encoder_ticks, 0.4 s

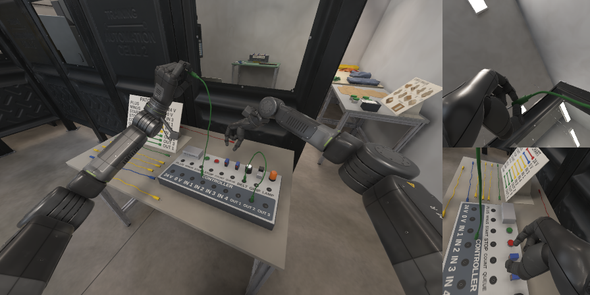R joints 90 24 -78 61 103 -62 0, 613 -42 1007, -23 27 -94, 77 64 -1, 17, tips 15 24 125, 15 69 126, 7 44 74, -10 40 66, -22 39 59. L joints 68 31 -47 79 27 40 16, 612 91 1296, 68 -66 32, 50 10 -86, 0, tips 18 -35 106, 19 -56 108, 6 -45 63, -10 -43 56, -22 -41 51. Torso joints 280. Base. Head 0 34. Camera 108 1 1384, 79 0 -61, 0 -100 0
3071,2317,1160,2746,3219,1344,2053,17,15,24,125,15,69,126,7,44,74,-10,40,66,-22,39,59,2818,2406,1509,2943,2360,2499,2231,0,18,-35,106,19,-56,108,6,-45,63,-10,-43,56,-22,-41,51,280,0,0,2048,2047,2440

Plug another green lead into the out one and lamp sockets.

3009,2263,1134,2666,3223,1416,1982,17,15,24,125,15,70,126,7,44,74,-10,41,65,-21,39,59,2862,2325,1483,2833,2338,2526,2231,0,20,-50,99,22,-41,99,6,-45,64,-10,-43,56,-21,-41,51,279,0,0,2048,2046,2440
